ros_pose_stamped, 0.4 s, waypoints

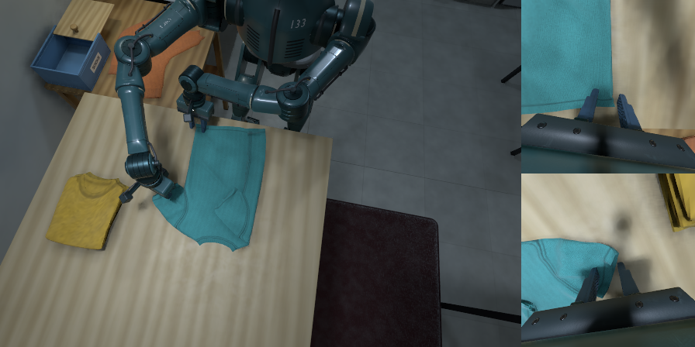R 623 -221 17, 6 -1 -100, -23 -97 0, 34. L 366 -196 19, 22 -2 -97, -7 -100 0, 34. Base. Camera 774 118 884, -33 -6 -94, -28 96 4
right_pose: {position: {x: 0.6227, y: -0.2212, z: 0.0167}, orientation: {x: 0.993, y: -0.115, z: 0.031, w: 0.003}}
right_gripper: {position: 0.0340}
left_pose: {position: {x: 0.3659, y: -0.1960, z: 0.0194}, orientation: {x: 0.993, y: -0.036, z: 0.113, w: 0.005}}
left_gripper: {position: 0.0343}
base: {forward: 0.0000, left: 0.0000, turn_left: 0.000}

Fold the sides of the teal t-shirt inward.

right_pose: {position: {x: 0.6236, y: -0.2206, z: 0.0105}, orientation: {x: 0.993, y: -0.115, z: 0.031, w: 0.003}}
left_pose: {position: {x: 0.3679, y: -0.1959, z: 0.0140}, orientation: {x: 0.993, y: -0.032, z: 0.113, w: 0.005}}
